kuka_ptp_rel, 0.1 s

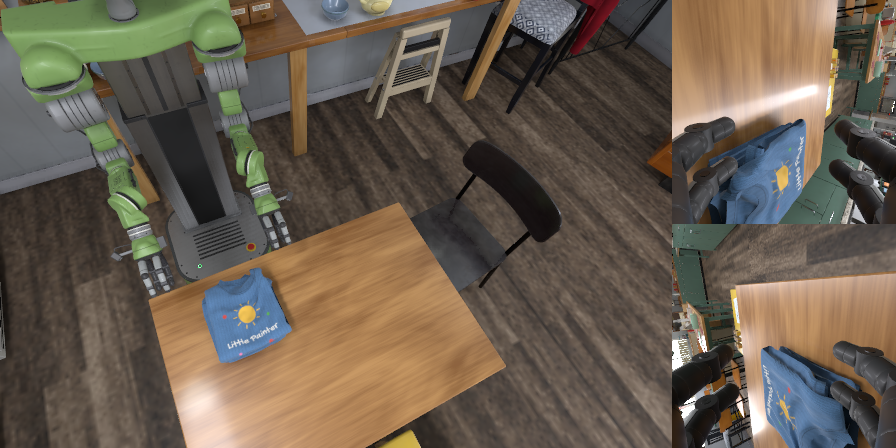R joints -7 -47 54 111 14 -72 -154, 509 -171 153, 84 0 -55, -55 0 -84, 79, tips 18 -48 147, 18 47 147, -18 47 147, -18 -47 147. L joints -5 -48 53 112 14 -71 -154, 506 181 153, 84 1 -54, 54 0 84, 79, tips 19 48 147, 18 -47 147, -18 -47 147, -18 47 147. Torso joints 631. Base. Camera 1040 46 1205, -43 26 -86, 42 90 6

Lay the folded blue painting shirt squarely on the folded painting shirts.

R: PTP_REL {A1 -0.23, A2 -0.97, A3 -0.12, A4 1.23, A5 -0.43, A6 0.36, A7 0.10}
R: GRIP(89.2)
R: SET_thumb({thumb_x 0.0, thumb_y -1.0, thumb_z 0.0})
R: SET_index({index_x 0.0, index_y 1.3, index_z 0.0})
R: SET_middle({middle_x 0.0, middle_y 1.6, middle_z 0.0})
R: SET_ring({ring_x 0.0, ring_y -1.3, ring_z 0.0})
L: PTP_REL {A1 -0.33, A2 -0.99, A3 -0.12, A4 1.29, A5 -0.51, A6 0.31, A7 0.23}
L: GRIP(90.0)
L: SET_thumb({thumb_x 0.0, thumb_y 1.5, thumb_z -0.5})
L: SET_index({index_x 0.0, index_y -1.3, index_z -0.5})
L: SET_middle({middle_x 0.0, middle_y -1.6, middle_z -0.5})
L: SET_ring({ring_x 0.0, ring_y 1.7, ring_z -0.5})
